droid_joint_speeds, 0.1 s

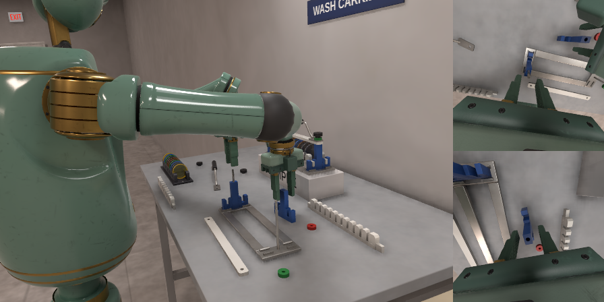R joints 86 21 -94 74 -126 96 116, 544 -115 72, 0 -1 -100, 100 -2 0, 40. L joints 80 12 -73 91 121 -129 112, 459 14 158, -1 -1 -100, -16 -99 1, 30. Torso joints 357. Base. Camera -13 -845 434, 46 86 -24, 87 -48 -8

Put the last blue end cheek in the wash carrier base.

[0.00, -0.03, 0.00, -0.05, 0.02, 0.01, -0.03, 0.92, 0.00, 0.00, 0.00, -0.01, 0.00, 0.00, 0.00, 0.73, 0.000, 0.000, 0.000, 0.00]
